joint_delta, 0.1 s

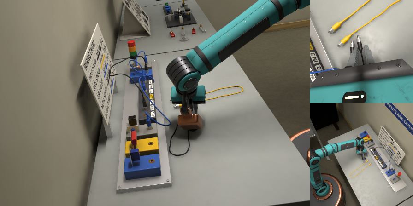R joints 9 6 111 -28 76 -58, 611 -196 17, -26 -42 -87, -85 52 0, 19. Camera 1005 703 627, -24 -83 -50, -93 35 -14

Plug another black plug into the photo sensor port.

R507498502498497494500
